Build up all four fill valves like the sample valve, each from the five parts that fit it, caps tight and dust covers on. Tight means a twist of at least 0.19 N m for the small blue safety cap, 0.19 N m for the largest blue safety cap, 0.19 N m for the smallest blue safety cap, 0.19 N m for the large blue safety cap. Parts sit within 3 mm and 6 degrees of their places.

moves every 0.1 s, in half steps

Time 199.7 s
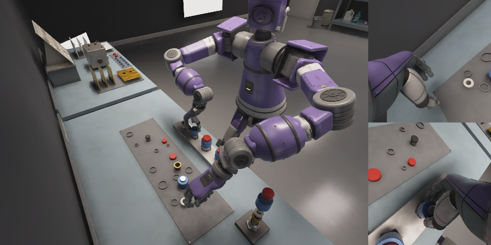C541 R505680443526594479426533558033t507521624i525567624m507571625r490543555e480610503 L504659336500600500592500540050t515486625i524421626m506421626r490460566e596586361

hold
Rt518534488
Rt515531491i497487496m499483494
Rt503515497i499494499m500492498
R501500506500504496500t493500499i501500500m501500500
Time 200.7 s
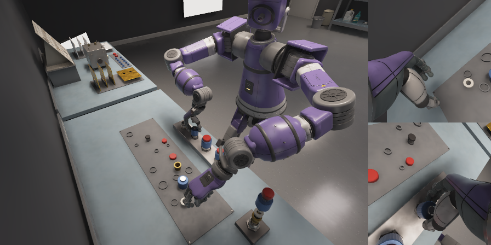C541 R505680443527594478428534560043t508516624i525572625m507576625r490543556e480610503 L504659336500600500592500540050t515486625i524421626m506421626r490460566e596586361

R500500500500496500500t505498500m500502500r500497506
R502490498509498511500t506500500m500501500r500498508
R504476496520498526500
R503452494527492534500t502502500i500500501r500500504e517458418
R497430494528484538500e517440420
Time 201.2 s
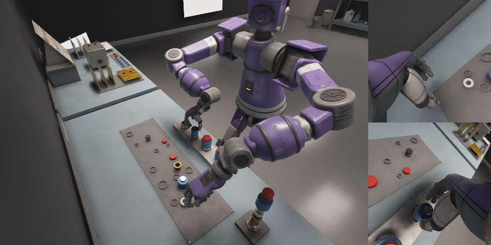C541 R504672443509599494420511559046t514516624i524577625m507577625r490540565e482606493 L504658336500600499592500540050t515486625i524421626m506421626r490460566e596586361

R467444493519474528500e505444461
R429482494509464511500e487460515
R405516495502460502500t501500500e478474548
R401538495500458500500e481488554
R407552494498456500500e484500550
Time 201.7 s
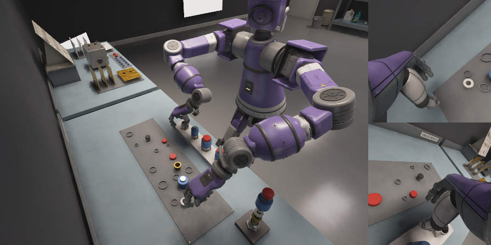C541 R484673442501600501404500530046t515516624i524577626m507577625r490540566e479597495 L504658336500600499592500540050t515486625i524421626m506421626r490460566e596586361

R411560494498456500500e488508547
R419562495498458500500e492514541
R427558497498462500500e495516533
R445550497498470500500e496516522
R468532497498482500500
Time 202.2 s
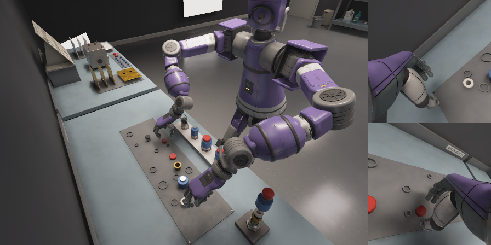C541 R466686441500600501400500499046t515516624i524577626m507577625r490540566e477600504 L504659336500600499592500540050t515486625i524421626m506421626r490460566e596586361

R486518499498490500500
R496508500
hold
hold
R502518500t500501500i500498499m500499500
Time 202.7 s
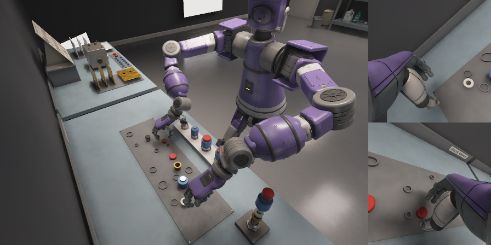C541 R464689440500600500400500494046t515516624i524577626m507577625r490540566e477601505 L504658336500600499592500540050t515486625i524421626m506421626r490460566e596586361

R502534500t500505500i500494499m500496500
R502532500i500495500
R500518498t500504500m500495500
R500508498t500503500i500496500m500496500
Rt500503500i500495500m500496500
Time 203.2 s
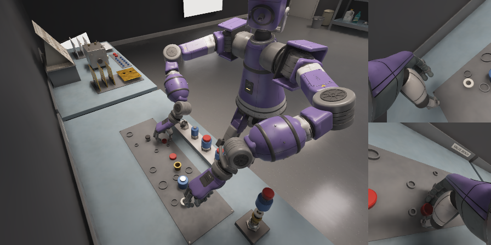C541 R464695440500600500400500494033t515522624i524569625m507571625r490540566e478605504 L504659336500600499592500540050t515486625i524421626m506421626r490460566e596586361

Rt500503500m500496500
Rt500504500i500496500m500496500
Ri500496500m500496500
Rt500504500i500496500m500496500
Rt500504500i500495500m500496500
Rt500499500i499500500m500495500
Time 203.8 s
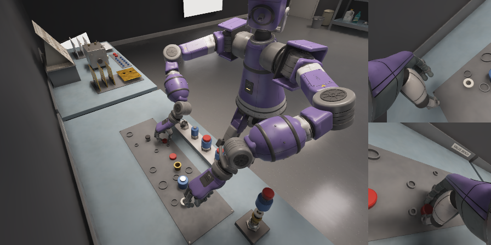C541 R465695440500600500400500494023t515526624i524563626m507565625r490540566e478605504 L504659336500600499592500540050t515486625i524421626m506421626r490460566e596586361

Rt500507498i499497499m499497499
R500498500t501517495i499493497m499495497r500500497
R500488500t501518495i499493498
R502476500500496500500t501515496m500494497r500500497
R522460502500476500500t501515496i499492498m500493498r500500497e492464519
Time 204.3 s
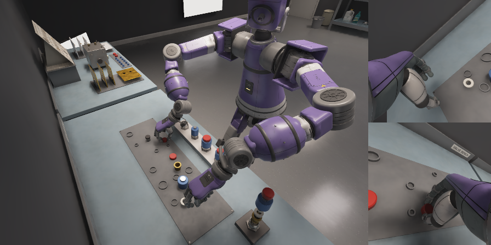C541 R465692440500600500400500493020t515528624i524563625m506564625r490540563e478604505 L504659336500600500592500540050t515486625i524421626m506421626r490460566e596586361

R542446502500456500500e489450533
R561440504500442498500t502517495i499491497m500492497r500500497e490448543
R571442506500436498500t502519495i498490497m500491497r500501497e492450545
R577442505500434500500t502521494i498489497m500490496e496450543
R579444505500434498500r500501498e498466544
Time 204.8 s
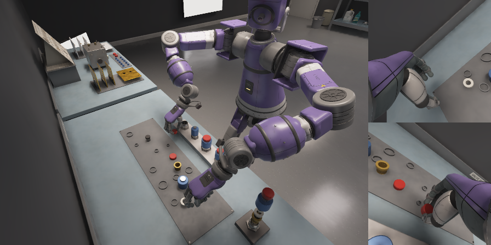C541 R481677441500600500417500444020t515528624i524562625m507564625r490541558e476590515 L504659336500600500592500540050t515486625i524421626m506421626r490460566e596586361

R581446503500434498500i498489496m499490496r500501498e500476546
R583452504500436498500
R579460503500440498500
R575476503500444498500
R548496502500460500500
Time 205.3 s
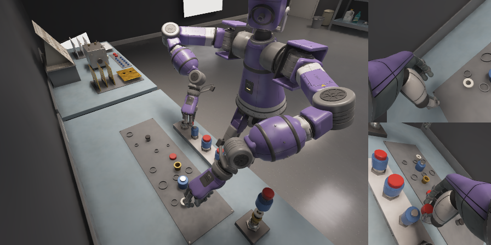C541 R502666442500600500461500408019t515528624i524562625m506563625r490542556e476584523 L504659336500600500592500540050t515486625i524421626m506421626r490460566e596586361

R524512502500476498500
R510512501500488498500
hold
hold
hold
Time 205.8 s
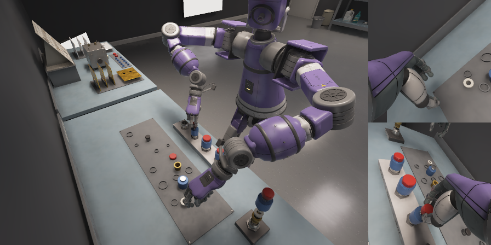C541 R506667443500600500472500404019t515528624i524562625m506563625r490542556e476584523 L504659336500600499592500540050t515486625i524421626m506421626r490460566e596586361

R500510500498500502500
R502518500497500506500e497518494
R502518500
R502514500
R500516500
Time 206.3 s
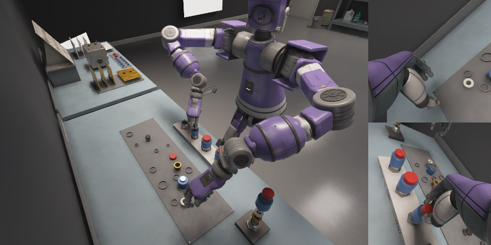C541 R506671442498600499472498404019t515528624i524562625m506563625r490542556e476588522 L504658336500600499592500540050t515486625i524421626m506421626r490460566e596586361

R500518500
R500518500
R500516500
R500514502
hold
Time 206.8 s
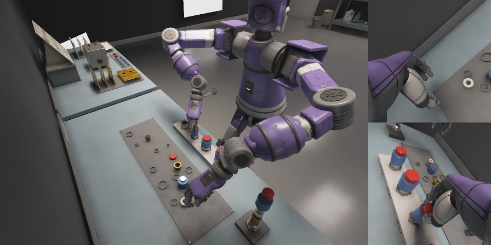C541 R506673442497600498472497404019t515528624i524561625m506563624r490542556e476590522 L504659336500600500592500540050t515486625i524421626m506421626r490460566e596586361

R500504502
R500498502
R500494502500500500500
R500490502
hold
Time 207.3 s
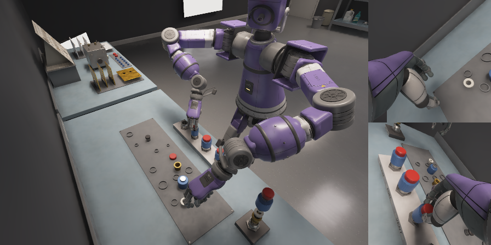C541 R506673442498600498472498404019t515529624i524562625m506564625r490542556e476590522 L504659336500600500592500540050t515486625i524421626m506421626r490460566e596586361

R500492500
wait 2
R500492500500502500500t501511497i499494498m500495498
Rt500501500i500499500m500499500
R500494500500504500500t500499500i500501500m500501500
Rt500499500i500501500m500501500
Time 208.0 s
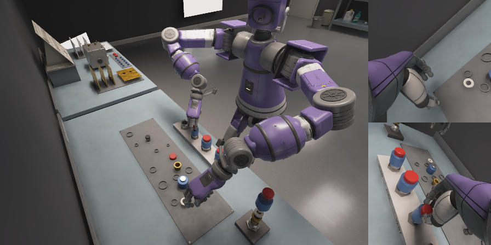C541 R506672442497600498470498405023t515526625i525564626m506565626r490542556e476589522 L504658336500600499592500540050t515486625i524421626m506421626r490460566e596586361

R500500502500500500500t500499500i500502500m500502500
R500500502500498500500t500498500i500503500m500503500
R500500500500498500500t500492500i500509500m500508500r500499504
R500500500500498500500t500489500i499513500m500512500r500499505
R500488500502498498500r500499505e500480498
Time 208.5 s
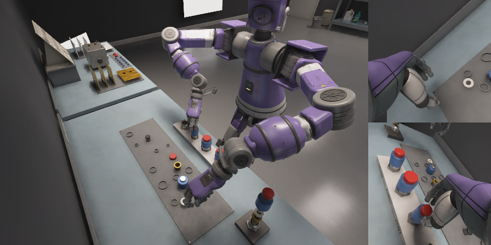C541 R506672442497600498471497404039t514519625i524573626m506574626r490541559e476589522 L504659336500600500592500540050t515486625i524421626m506421626r490460566e596586361

R498474496502500496500r500499505e502468496
R487464473502506496500r500499505
R475464446504510496500
R463486421504512498500
R455514406500514500500e507502419
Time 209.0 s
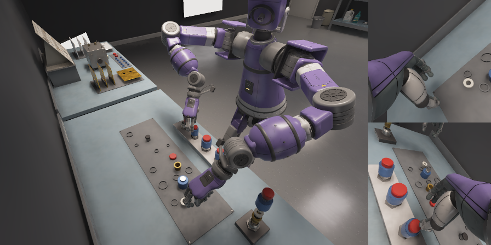C541 R501665432501600501465501406049t514515624i524579626m506579626r490540566e476581514 L504658336500600499592500540050t515486625i524421626m506421626r490460566e596586361

R455534404500514500500
R455542408500514500500
R458548409498514500500
R458552409498514502500e523544422
R460552417498512502500e527546425
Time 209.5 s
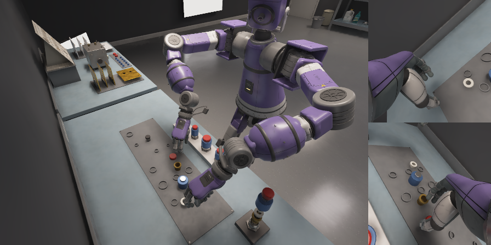C541 R489676407501600501453501412049t514514624i524579626m506579626r490540566e481590491 L504659336500600499592500540050t515486625i524421626m506421626r490460566e596586361

R465548429498512502500e525564447
R476538452498508502500e518566472
R486530475498506502500e511554489
R493516491e506530497
Re502512502
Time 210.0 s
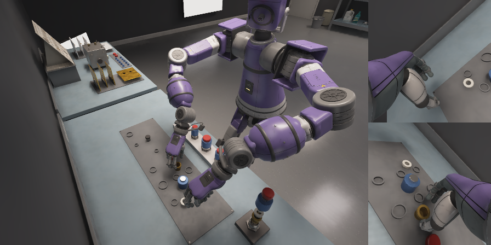C541 R484685396501600500447501415049t514514624i524579626m506579626r490540566e485602483 L504659336500600499592500540050t515486625i524421626m506421626r490460566e596586361

R498500500500500500500
hold
hold
R502518500t501503500i500497500m500496500
R502534500t501506500i500495500m500494500
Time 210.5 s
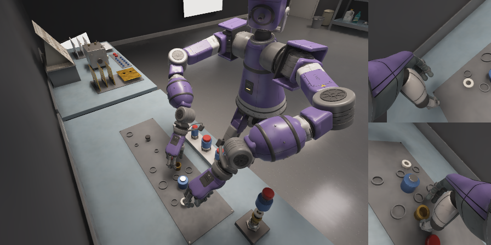C541 R483686396501600500447501415048t515515624i524578626m506578626r490540566e485604483 L504658336500600499592500540050t515486625i524421626m506421626r490460566e596586361

R502534500i500495500m500494500
R498518500t500505500i500494500m500494500
Rt500504500i500494500m500494500
Rt500504500i500494500m500494500
Rt500504500i500494500m500494500
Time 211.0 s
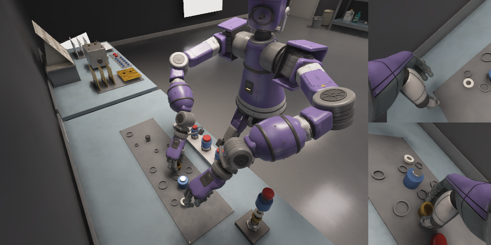C541 R484691396501600500447501415032t515522625i524569626m506569626r490540566e486607483 L504658336500600499592500540050t515486625i524421626m506421626r490460566e596586361

Rt499500500i500494500m500499500
Rt500505499i500498499m500497498
Rt501512497i499496498m500495497r500501498
Rt501514497r500500497
R500498500i499495499r500500497
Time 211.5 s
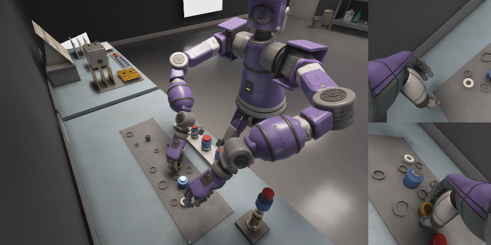C541 R484691396501600500447501415029t515523624i524567625m506567625r490541564e486607483 L504659336500600500592500540050t515486625i524421626m506421626r490460566e596586361

R500488500t501511498m500494499r500500497
R500474504500498500500i499494499r500500497
R503460530500496500500m500494498r500500497
R508456562500492500500t501512497r500500497e465458559
R510458587500490500500t501514497i499493498m500493497r500501497e461458582
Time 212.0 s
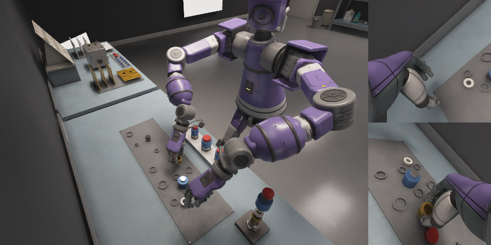C541 R484683402500600500450500413029t515523624i524567626m506567625r490540559e482601490 L504659336500600500592500540050t515486625i524421626m506421626r490460566e596586361

R513466601500488500500t501515496i499492498e466464593
R514470607500488498500t501516496m500492497r500501498
R514472611502488498500r500501499
R516476609502488500500r500501499
R516478609502488500500e498474607
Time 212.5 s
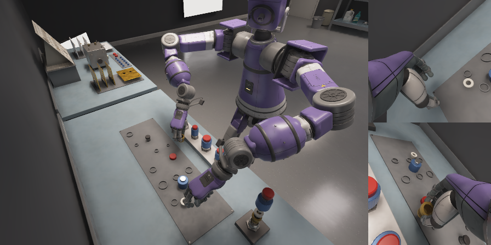C541 R488675430500600500460500409028t515524624i524567625m506567625r490542556e476594518 L504659336500600500592500540050t515486625i524421626m506421626r490460566e596586361

R514482609502488498500e508474608
R514486609502488498500e516478611
R513490603502488498500e526494614
R512498589502490498500e532508604
R510504563500492500500e529510574
